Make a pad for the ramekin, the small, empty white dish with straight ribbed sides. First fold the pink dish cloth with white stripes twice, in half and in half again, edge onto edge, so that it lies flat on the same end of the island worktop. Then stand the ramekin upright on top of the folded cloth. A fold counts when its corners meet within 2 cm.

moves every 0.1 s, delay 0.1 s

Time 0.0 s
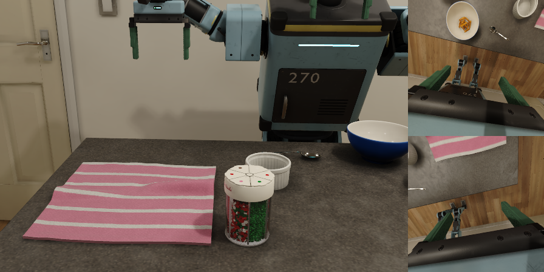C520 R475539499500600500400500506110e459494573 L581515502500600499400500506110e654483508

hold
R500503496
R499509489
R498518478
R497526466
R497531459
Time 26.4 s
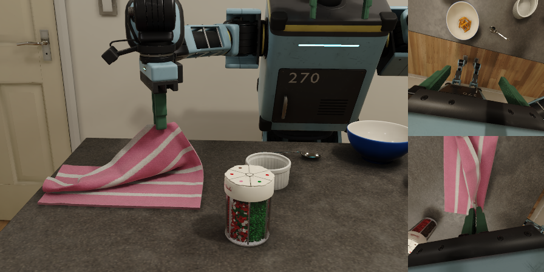C520 R479562442500600500465500594005e478532515 L581515502500600499400500506110e654483508

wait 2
R504507493499495501500
R509515485498490501500
R516525476497486501500
R519530470496482502500
R519532469496482502500
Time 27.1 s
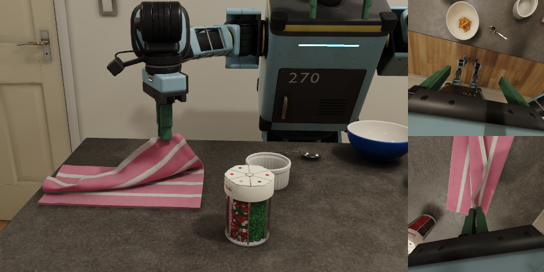C520 R483568436500600498454502589005e482534512 L581515502500600499400500506110e654483508

R518530471495485502500
R514527476493490502500
R510523481492496502500e504509498
R506517486493499501500
R504511491495500501500
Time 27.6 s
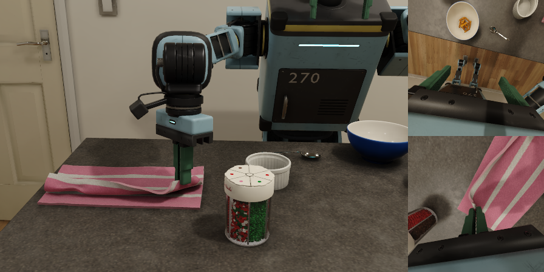C520 R491583422497599488435507576005e493539505 L581515502500600499400500506110e654483508

R502506496
R501502499499500500500
R500500500
hold
R500500500500500500530
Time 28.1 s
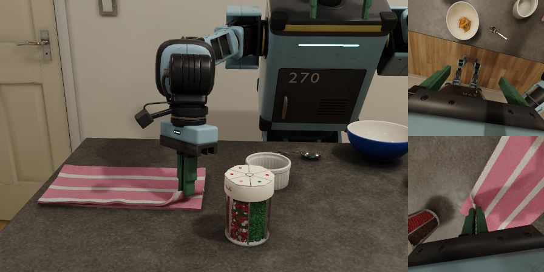C520 R492586419496599483435510575005e493541505 L581515502500600499400500506110e654483508

hold
hold
hold
R501499498499500499500
R508498491494499494500
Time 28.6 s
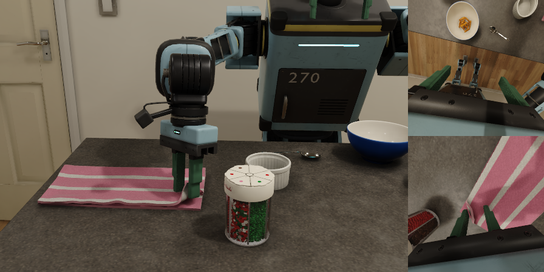C520 R492586419496599483435510575035e493541505 L581515502500600499400500506110e654483508

R515497484488499489500
R517499481486499488500
R517501481486499488500
R511506487491499492500
R505510494
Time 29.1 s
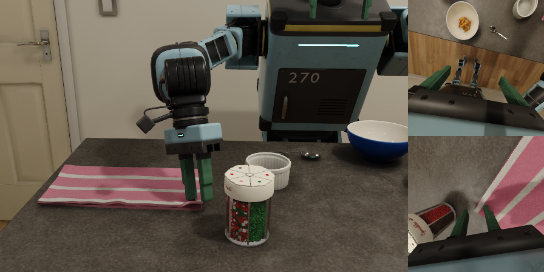C520 R499586411513593465437535570035e489545508 L581515502500600499400500506110e654483508

R503509498
R502509499
hold
R501509499
R501508499
R500500500
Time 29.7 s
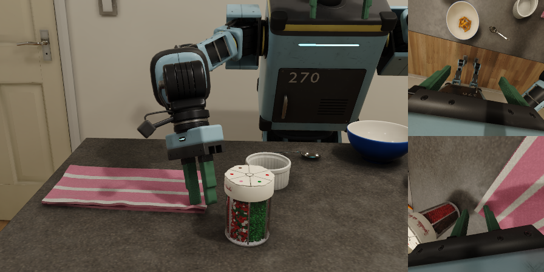C520 R500586410515591462438539568034e489546508 L581515502500600499400500506110e654483508

R499488501
R495471505501498501500
R489457510501495503500
R479458519504486506500
R468466527508477510500
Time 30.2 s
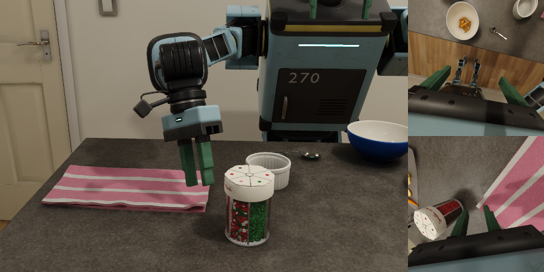C520 R498576412514592464435536566035e488541508 L581515502500600499400500506110e654483508

R462472530509472513500
R461474531510470514500
R460474533510470514500
R462476531510471513500
R469482524508478511500
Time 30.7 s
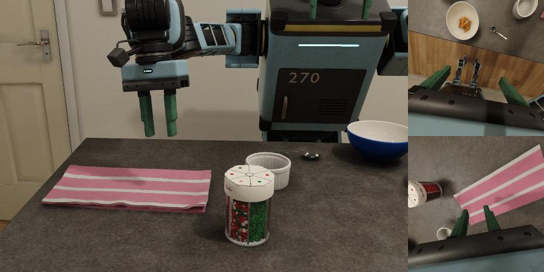C520 R479559429506599485405510529035e485528510 L581515502500600499400500506110e654483508

R479487516506485508500
R489494508503492504500
R496498503
hold
hold
